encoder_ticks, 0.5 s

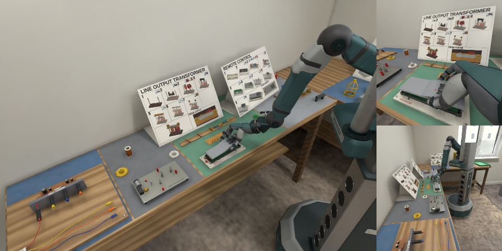R joints -91 54 110 -41 57, 13 621 53, -51 48 -71, 66 75 4, 31, tips 15 14 125, 15 76 125, 7 45 62. Torso joints 646. Base. Camera -790 553 785, 76 23 -61, 25 -97 -6
1013,2663,3301,1581,2696,31,15,14,125,15,76,125,7,45,62,646,0,0,2048

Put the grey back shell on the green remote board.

1011,2674,3295,1578,2707,16,15,26,124,16,65,124,7,45,62,646,0,0,2048
